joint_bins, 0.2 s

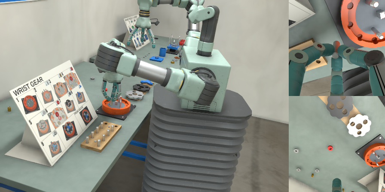R joints 8 133 2 113 -78 101 77, 312 -420 294, 0 0 -100, 0 100 0, 142, tips 0 -82 147, 71 41 147, -71 41 147. L joints 106 11 -99 106 -106 97 -35, 412 -20 107, 0 1 -100, -14 -99 -1, 6, tips 0 9 146, 11 -6 146, -10 -6 146. Torso joints 316. Base. Camera 262 1250 676, 0 -92 -39, -99 -4 11

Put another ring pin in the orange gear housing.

128 128 128 128 128 128 128 255 128 128 128 128 128 128 128 128 128 129 107 127 95 133 129 100 0 128 128 128 128 128 128 128 128 128 128 128 128 128
